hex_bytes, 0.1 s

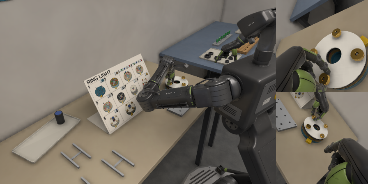R 526 574 1179, -1 100 -1, -98 -1 21, 72, tips 15 -12 123, 15 105 124, 7 44 75, -10 40 67, -21 39 59. L 193 709 1170, 0 100 0, -23 0 -97, 2, tips 4 -34 124, 28 -59 125, 7 -44 72, -10 -41 64, -21 -40 57. Base. Camera 1614, -1 55 83, 100 2 0

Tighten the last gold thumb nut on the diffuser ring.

80080080080080080040E800800800800800800800800800800800800800800800800800800800800800FAD7E181880C81E7E880B800800800800800800800800800800800800
